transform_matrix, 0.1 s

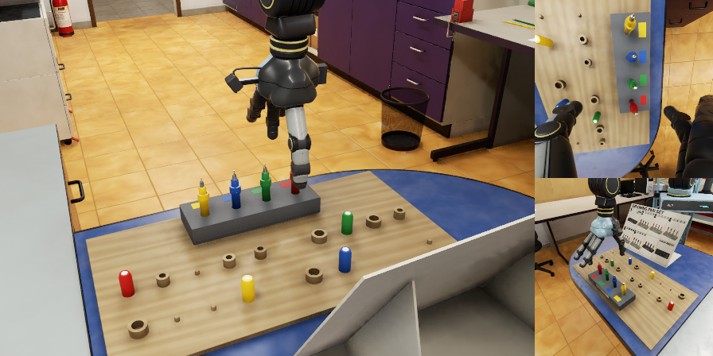R 645 -350 156, 7 -4 -100, 70 -71 8, 140, tips 0 -83 176, 30 122 160, 0 80 179, -30 125 156. Camera 254 378 566, 44 -75 -49, -87 -49 -3
matrix: 0.710 0.700 0.074 0.645 0.703 -0.710 -0.039 -0.350 0.025 0.080 -0.996 0.156; gripper: 0.140; thumb: 0.000 -0.083 0.176; index: 0.030 0.122 0.160; middle: 0.000 0.080 0.179; ring: -0.030 0.125 0.156

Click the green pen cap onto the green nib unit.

matrix: 0.756 0.652 0.063 0.625 0.654 -0.755 -0.036 -0.352 0.025 0.068 -0.997 0.155; gripper: 0.123; thumb: 0.000 -0.074 0.176; index: 0.030 0.125 0.156; middle: 0.000 0.070 0.178
